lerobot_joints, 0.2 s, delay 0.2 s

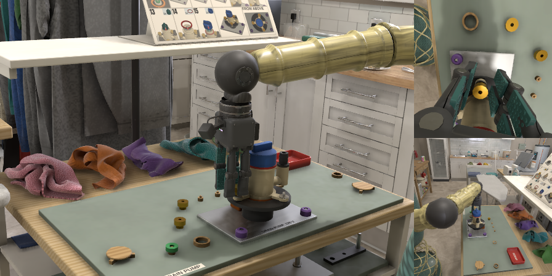R joints 133 44 61 115 -61 -82 -4, 628 -156 108, 0 0 -100, 91 -42 0, 32. Torso joints 406. Camera -42 660 533, 64 -71 -30, -73 -68 3
{"j1.pos": 133.3, "j2.pos": 43.9, "j3.pos": 61.3, "j4.pos": 115.1, "j5.pos": -61.0, "j6.pos": -81.6, "j7.pos": -4.2, "grip.pos": 28, "t1.pos": 405.7}

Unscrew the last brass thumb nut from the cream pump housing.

{"j1.pos": 137.1, "j2.pos": 42.5, "j3.pos": 56.3, "j4.pos": 114.2, "j5.pos": -59.1, "j6.pos": -79.1, "j7.pos": 26.1, "grip.pos": 14, "t1.pos": 403.5}
